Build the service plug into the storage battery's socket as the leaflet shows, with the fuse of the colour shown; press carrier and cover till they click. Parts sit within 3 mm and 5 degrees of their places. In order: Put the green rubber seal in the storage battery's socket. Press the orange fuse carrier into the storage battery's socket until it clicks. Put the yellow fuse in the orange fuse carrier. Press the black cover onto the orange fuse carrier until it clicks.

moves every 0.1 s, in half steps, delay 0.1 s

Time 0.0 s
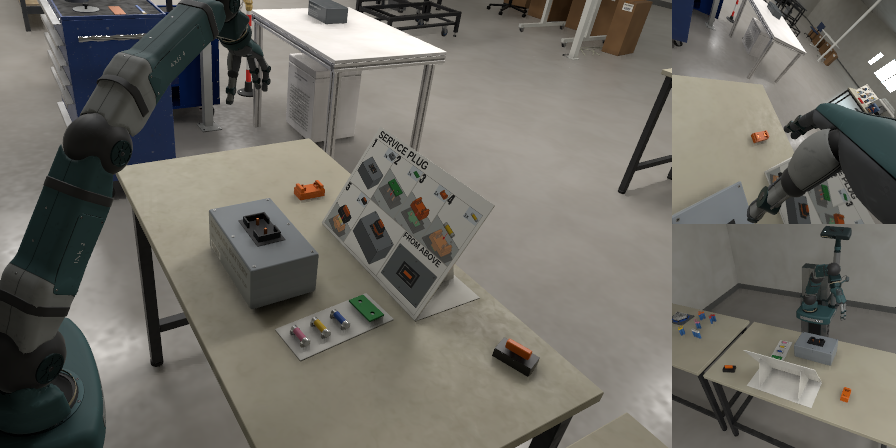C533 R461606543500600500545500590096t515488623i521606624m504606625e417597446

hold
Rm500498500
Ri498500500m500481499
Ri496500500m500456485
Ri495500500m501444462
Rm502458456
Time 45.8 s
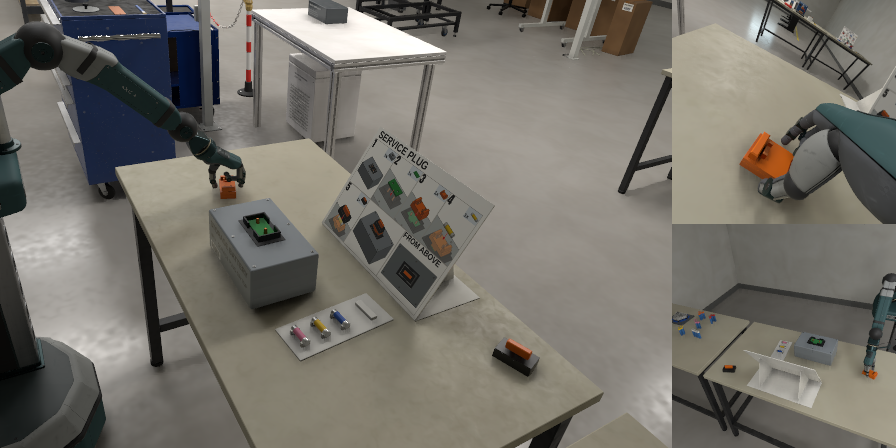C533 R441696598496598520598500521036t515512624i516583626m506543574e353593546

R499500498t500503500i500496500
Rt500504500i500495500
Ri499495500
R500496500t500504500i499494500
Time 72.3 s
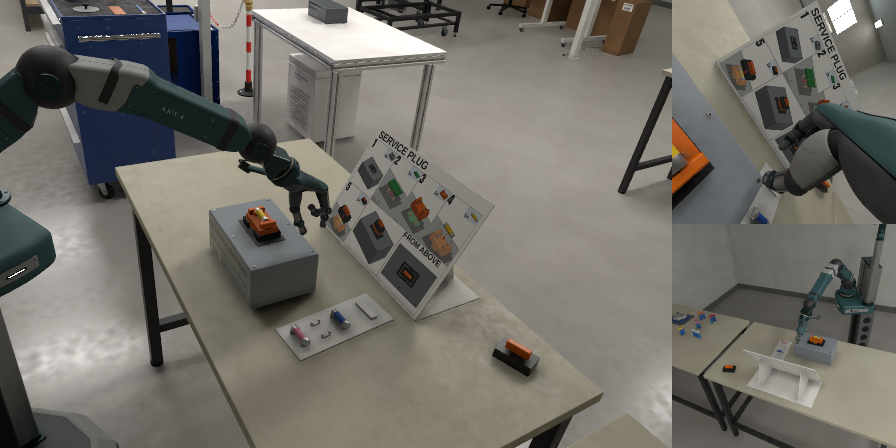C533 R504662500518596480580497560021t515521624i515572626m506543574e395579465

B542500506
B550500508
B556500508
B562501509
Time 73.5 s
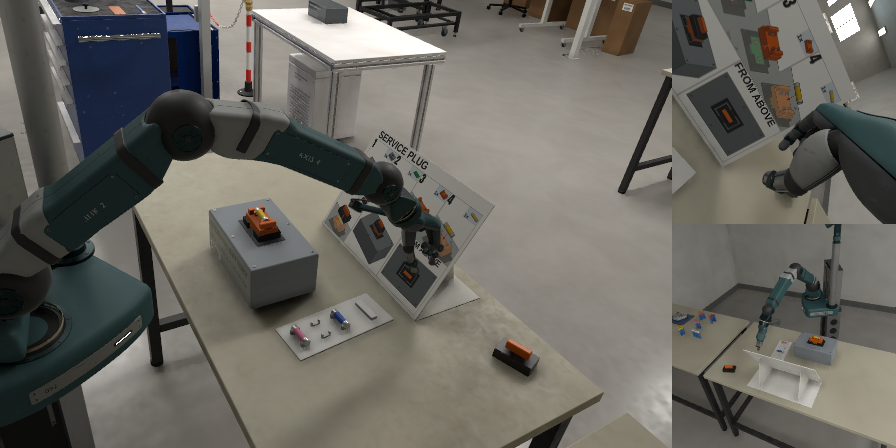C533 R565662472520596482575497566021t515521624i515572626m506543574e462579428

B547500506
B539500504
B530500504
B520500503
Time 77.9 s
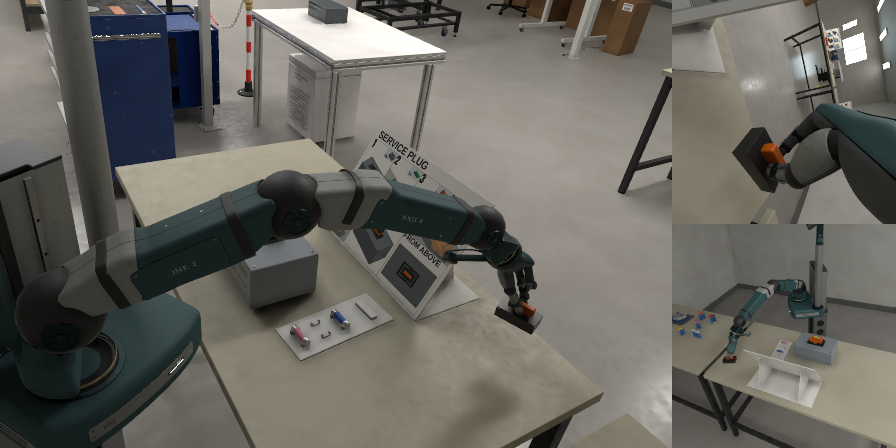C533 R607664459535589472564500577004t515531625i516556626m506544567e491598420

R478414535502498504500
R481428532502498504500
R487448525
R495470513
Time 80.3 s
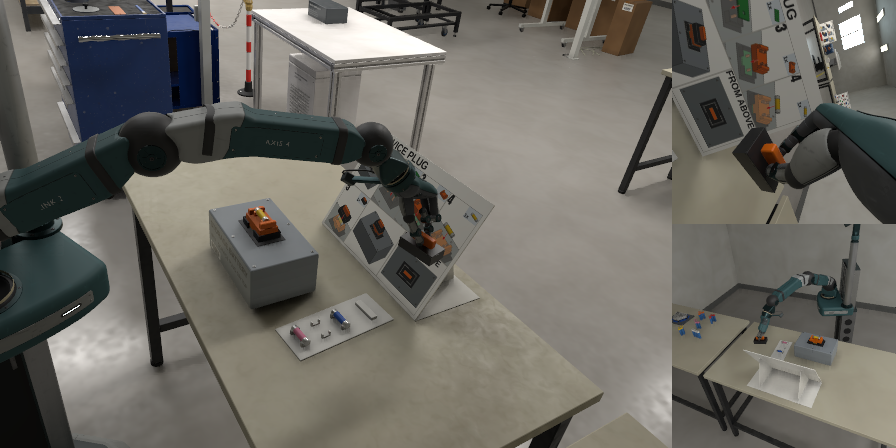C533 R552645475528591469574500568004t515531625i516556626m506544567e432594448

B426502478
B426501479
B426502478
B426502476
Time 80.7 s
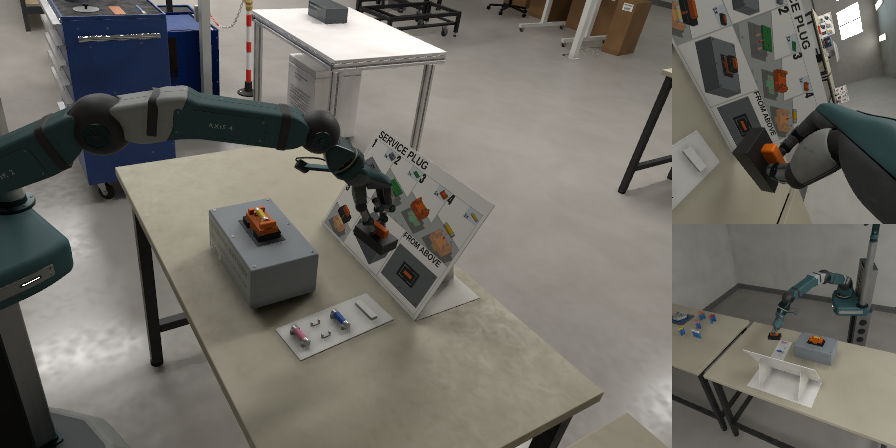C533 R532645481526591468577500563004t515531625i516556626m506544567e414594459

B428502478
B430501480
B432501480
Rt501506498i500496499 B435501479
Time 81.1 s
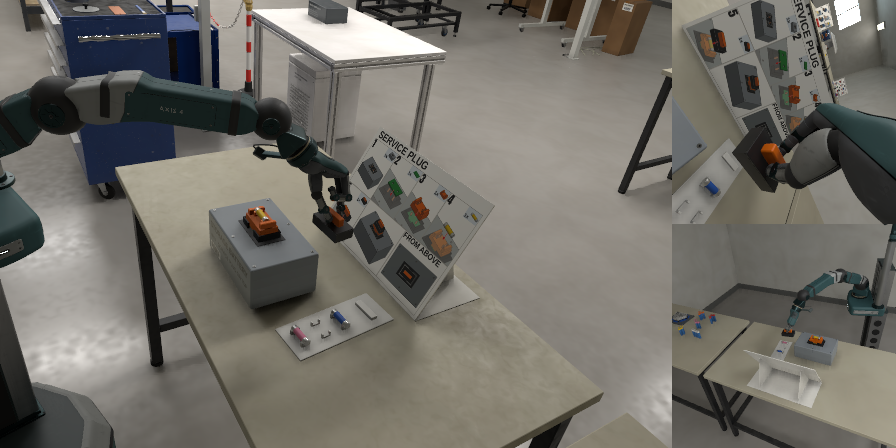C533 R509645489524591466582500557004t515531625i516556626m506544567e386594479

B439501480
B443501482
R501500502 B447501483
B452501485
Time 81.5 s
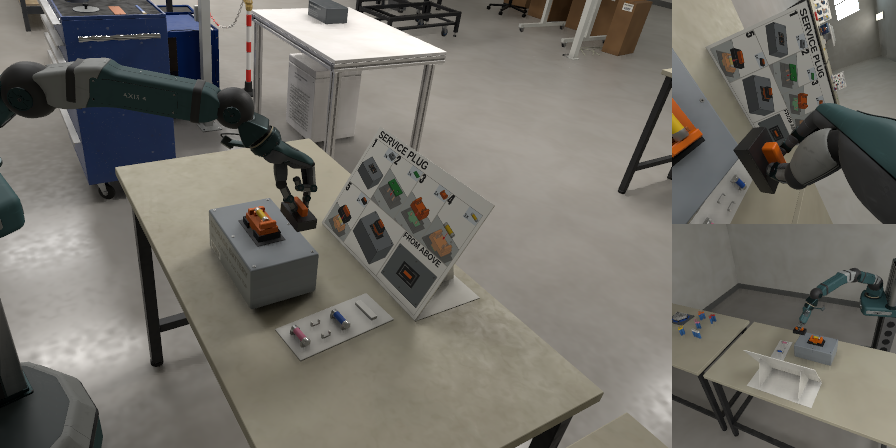C533 R494645495522591464585500553003t516532624i516557626m506544567e373594489

B457501487
R499500498 B463501489
B468501491
B475500494
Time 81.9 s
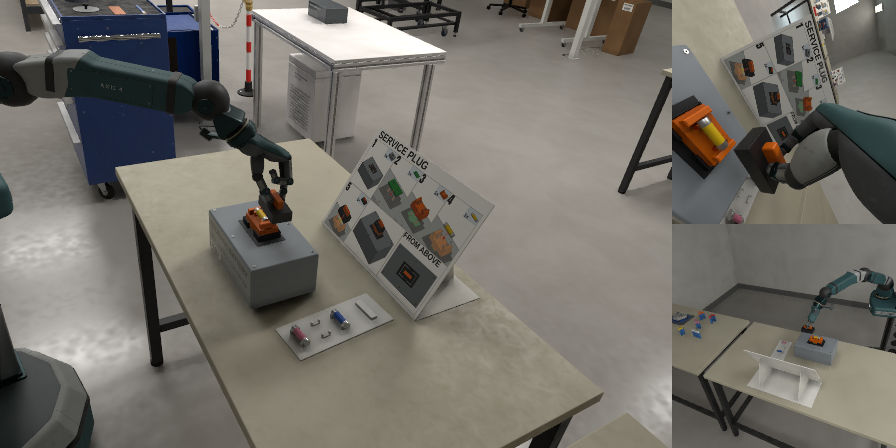C533 R481645501521591463587500549003t516532624i516557626m506544567e358594502

B481500496
B487500496
hold
hold
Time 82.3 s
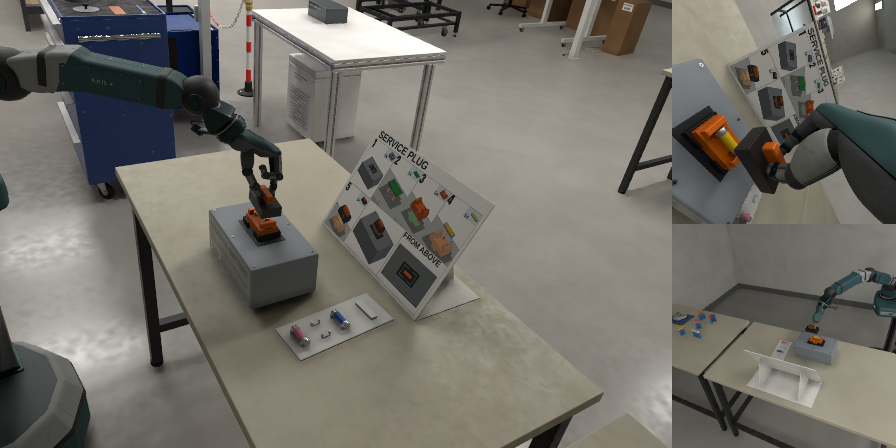C533 R477645504520591463587500549003t516532624i516557626m506544567e354594506

hold
hold
hold
Rt500504499i501494498
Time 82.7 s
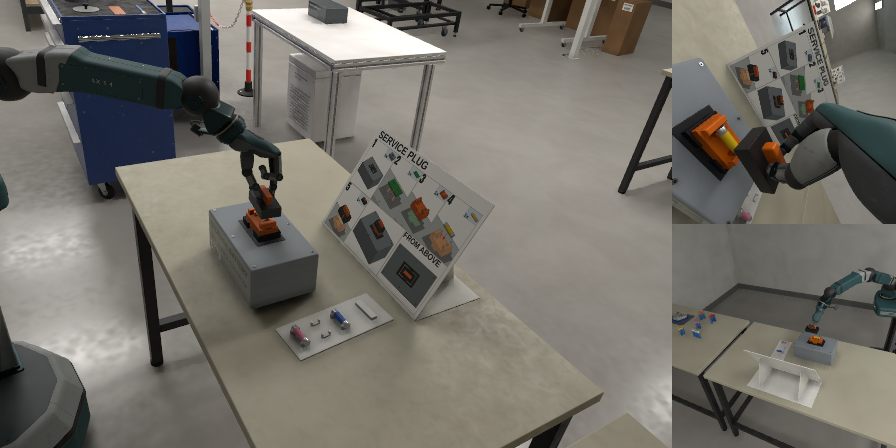C533 R477645503520591463587500549003t516532624i516557626m506544567e354594505

hold
hold
R494508522503500503500
R490518543506502504500
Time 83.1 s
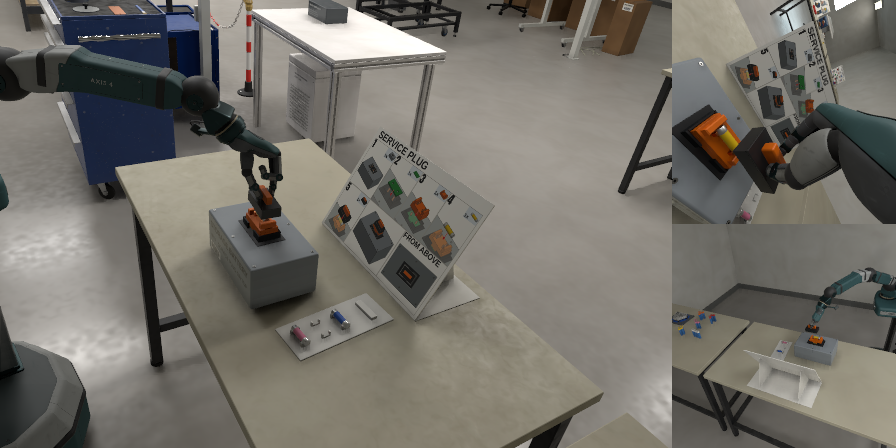C533 R477645505519591464587500548003t515532624i516557626m506544567e355594506

R491528541506502504500
R493532525503500503500
R496524511
hold
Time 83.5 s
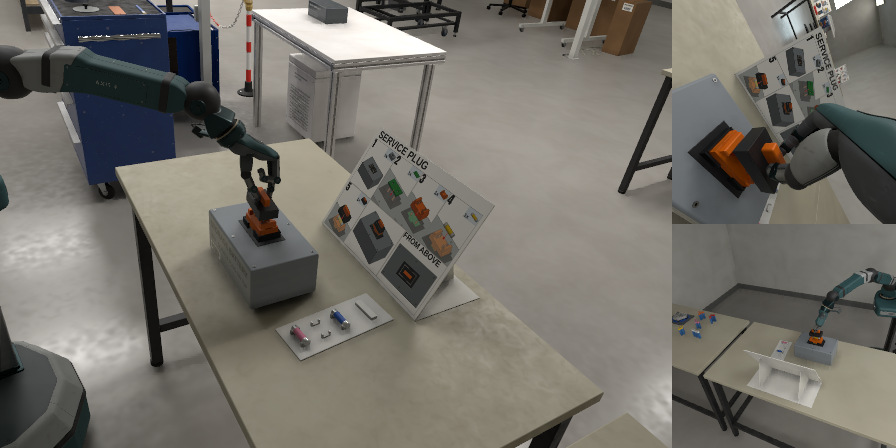C533 R475652511517593467588501548003t515532624i516557626m506544567e354594508

hold
hold
R499504503498496494500
R497510503493492490500
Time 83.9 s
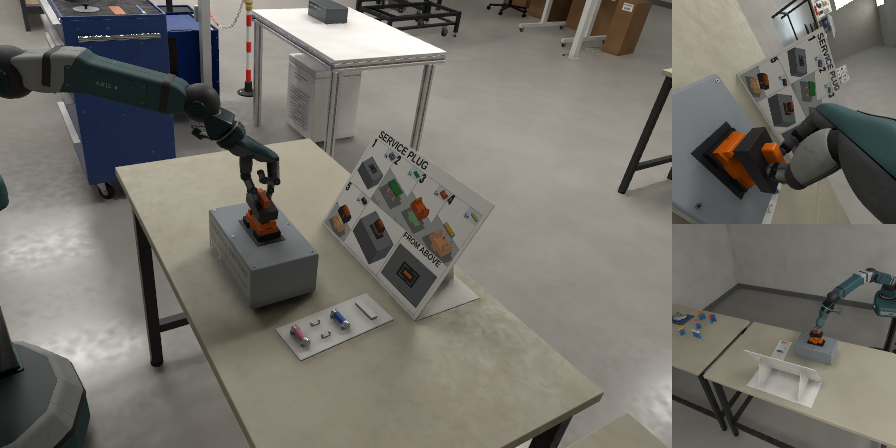C533 R475652511519592466587500549003t515532624i516557626m506544567e354593508

R495510504
R499506503
R500506500
R500508500
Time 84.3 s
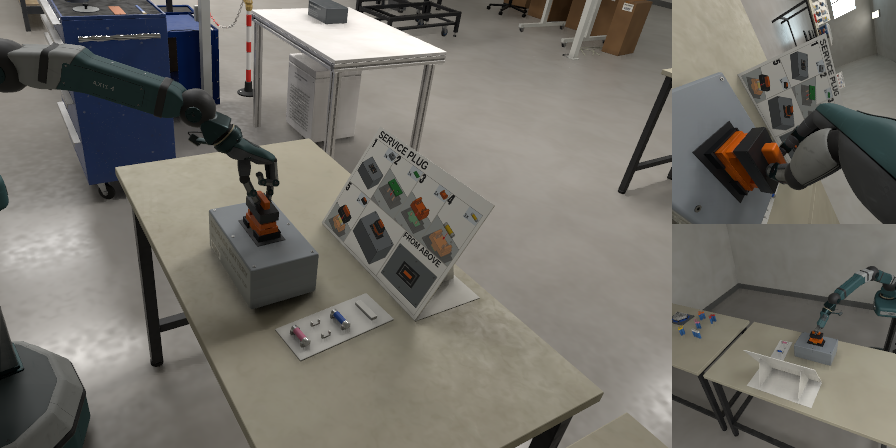C533 R475654512523591465586498551003t515532624i516557626m506544567e353591508

R499512498
R500520500
R499522498
R497520499
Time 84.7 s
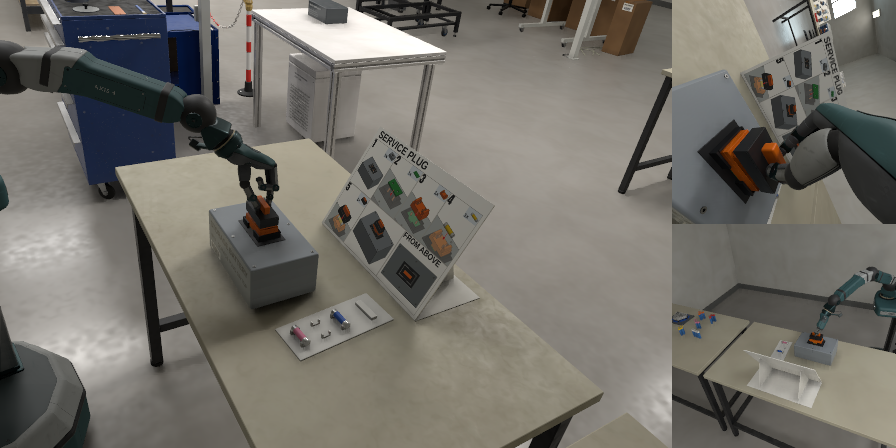C533 R475657512523591465586498551003t515532624i516557626m506544567e353592508

R497518499
R500520500t500506499i501494498
R500520500t500507499i501492498m500501498
Rt500508498i501491497
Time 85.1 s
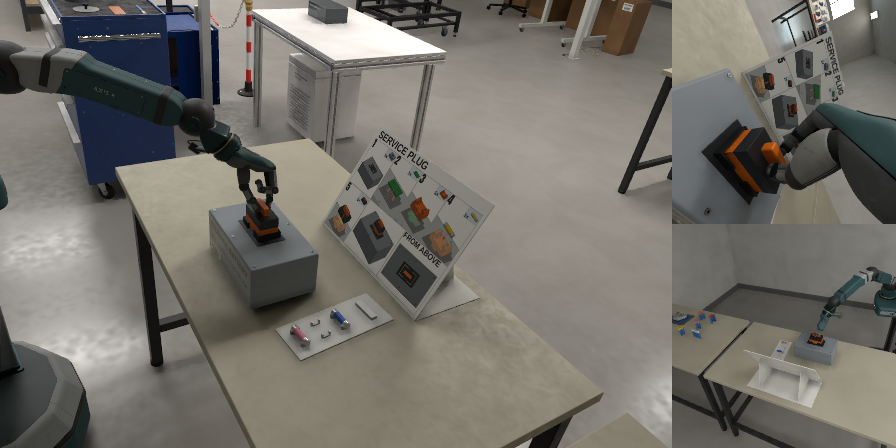C533 R475658512524591465586497551003t515532624i516557626m506544566e353592509

R502512499t501509498i502490497m500500497
R502506499t501510497i502489496m500500497
R500504500
Ri502489496
Rm500501499
hold
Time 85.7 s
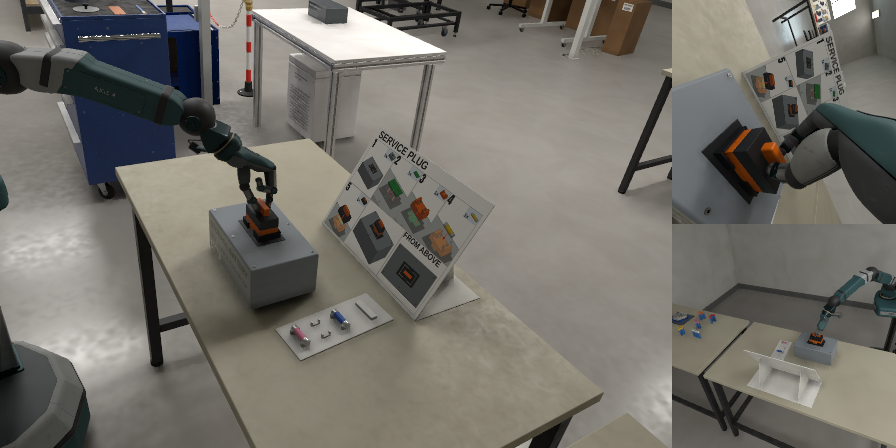C533 R475658512523591465586498551003t515533624i516557626m506545563e353592508

hold
R501500497t500507498i501492497
R501494497t500505499i501493498m500499501
Ri501495499m500499502
Rt500504499m500499503
R499496498499500498500t499504499i500496499m500499503
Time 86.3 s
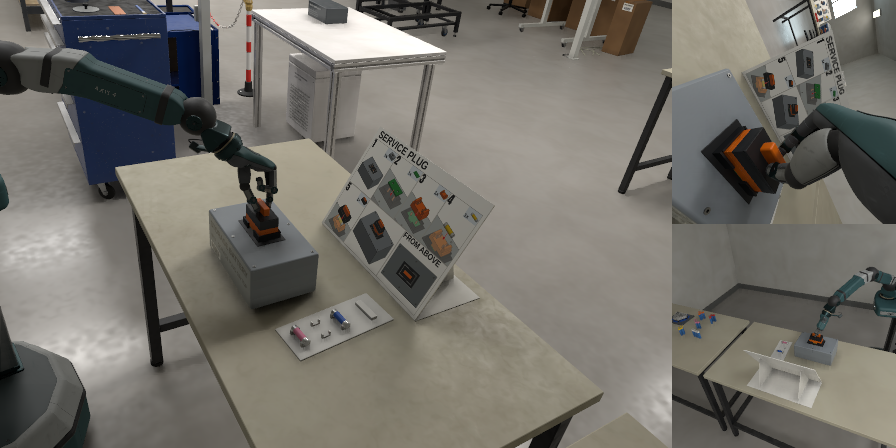C533 R475658512523591465586499551004t516532624i516557626m506544564e353592508

Rm500500503
Rt499503499
Rt499502499i500497499m500500501
Rt500501500i501499500m500500499
R500494500t500499500i500501500
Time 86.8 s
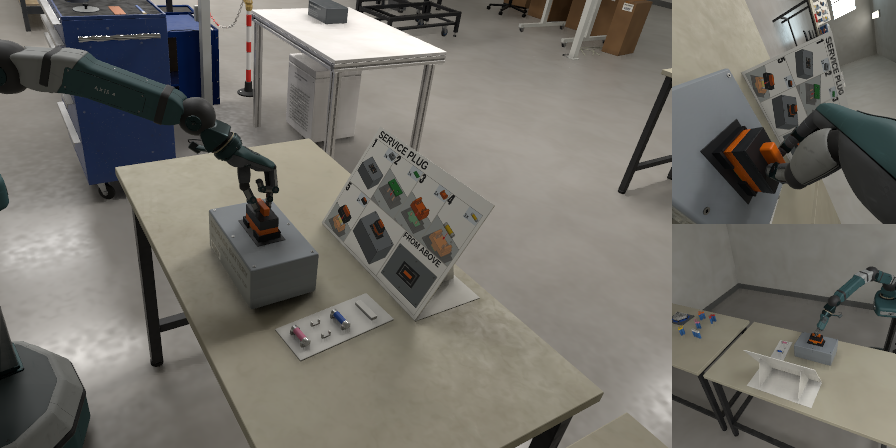C533 R475657512523591465586498552004t516531624i516557626m506544567e353592508

R500494500t500497500i500503500
R500490500t500495500i499505500
R497468499t500484500i499519499m500500502
R493440499t499481500i499523499m500501504
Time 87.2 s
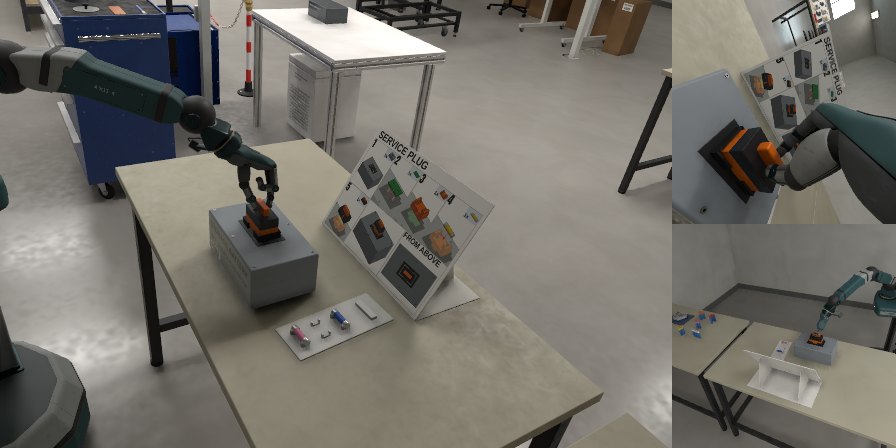C533 R475656511523591465586498551008t516529624i516560626m506544566e353592508

R478418499t500487500
R463412501t500494500m500499505
R459426500t500499500i500502500m500499504
R465446500m500499504
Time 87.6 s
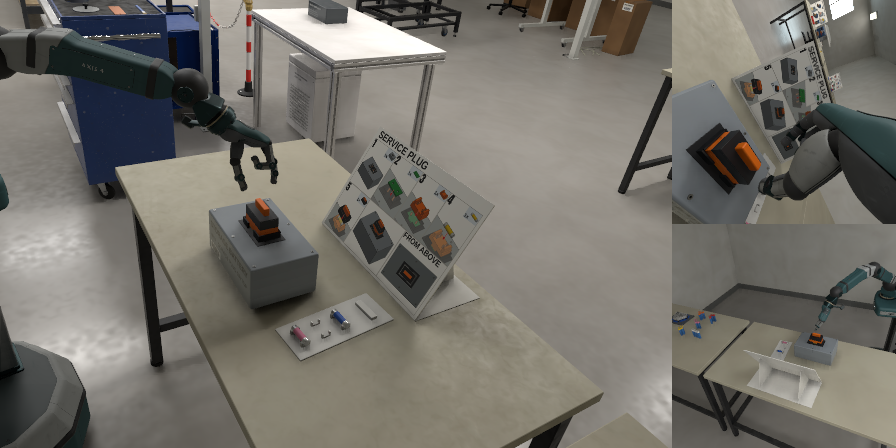C533 R471641511524591465586498552036t515512625i515582625m506545570e348583508

R482472499
hold
R499500498
hold
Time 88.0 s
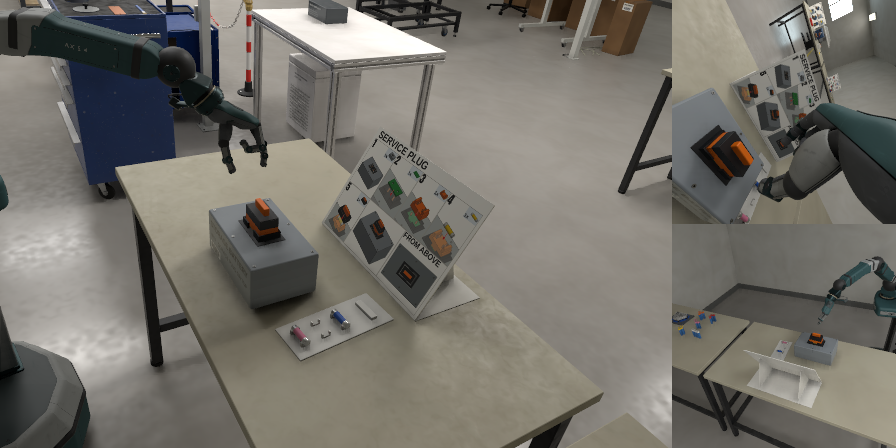C533 R466633511524591465586498552036t515512625i515582625m506544574e343578508

hold
hold
hold
hold
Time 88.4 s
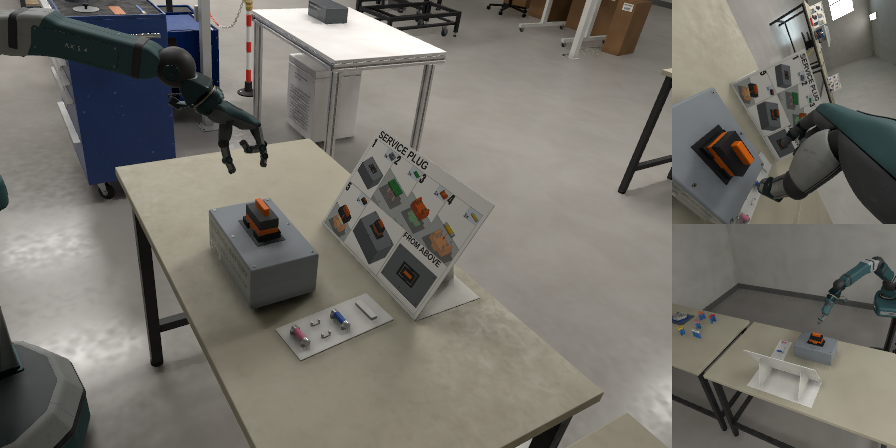C533 R466633511523591465586498552036t515512625i515582625m506544574e343578508

hold
hold
hold
hold
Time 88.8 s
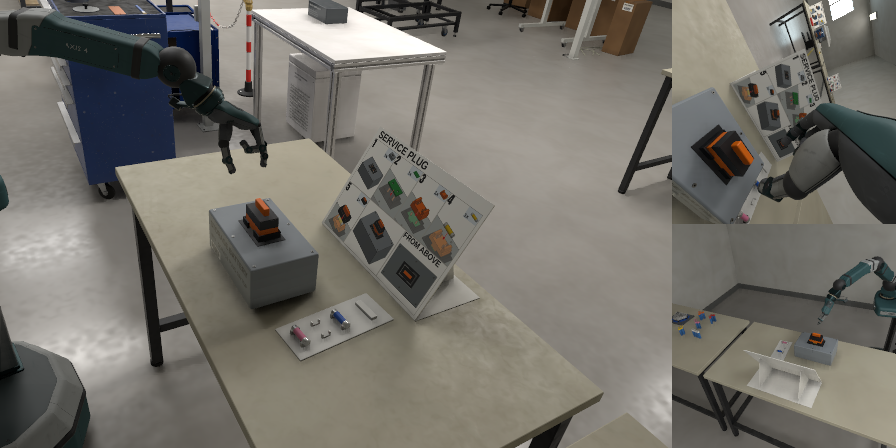C533 R466633511523591465586498552036t515512625i515582625m506544574e343578508

hold
hold
hold
hold
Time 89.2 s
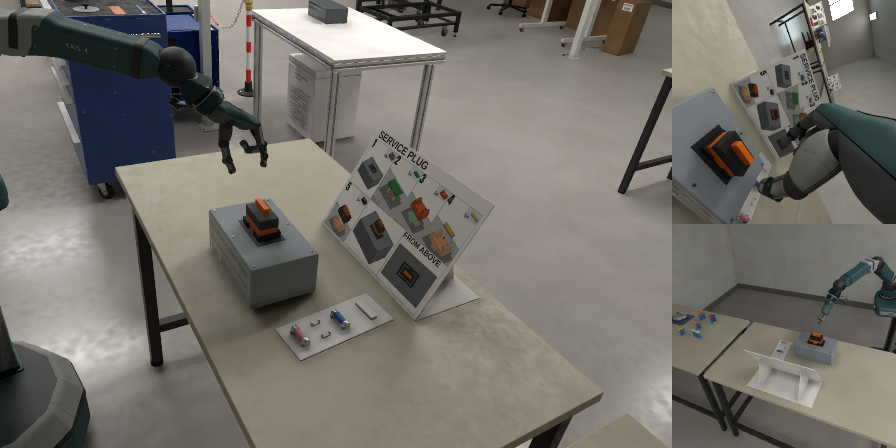C533 R466633511523591465586498552036t515512625i515582625m506544574e343578508

done
